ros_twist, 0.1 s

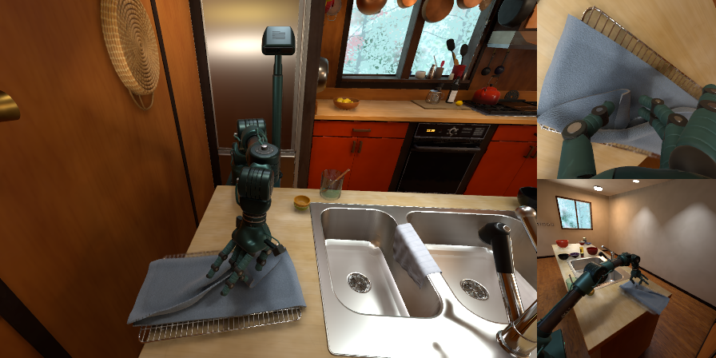R 791 139 1008, 22 -6 -97, 68 -71 19, 36, tips 0 -28 145, 35 103 129, 12 26 146, -12 26 146, -35 103 129. Camera 1212 213 1552, -85 -5 -52, -7 100 0

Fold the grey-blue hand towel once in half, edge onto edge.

twist: {linear: {x: 0.007, y: -0.055, z: -0.030}, angular: {x: 0.03, y: 0.01, z: -0.59}}
gripper: {position: 0.036}
thumb: {thumb_x: 0.000, thumb_y: 0.000, thumb_z: 0.000}
index: {index_x: 0.000, index_y: 0.000, index_z: 0.000}
middle: {middle_x: 0.000, middle_y: 0.000, middle_z: 0.000}
ring: {ring_x: 0.000, ring_y: 0.000, ring_z: 0.000}
little: {little_x: 0.000, little_y: 0.000, little_z: 0.000}
